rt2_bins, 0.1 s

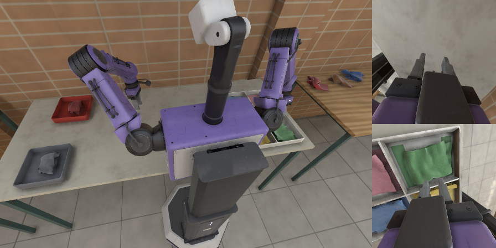R 261 -559 938, -30 -11 -95, -96 5 29, 25. L 473 270 965, -17 -5 -98, 94 -29 -15, 44. Base. Camera -306 190 1667, 63 -17 -76, -23 -97 3

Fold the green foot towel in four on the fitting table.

0 122 130 125 130 129 126 179 128 128 128 128 128 128 136 128 128 128
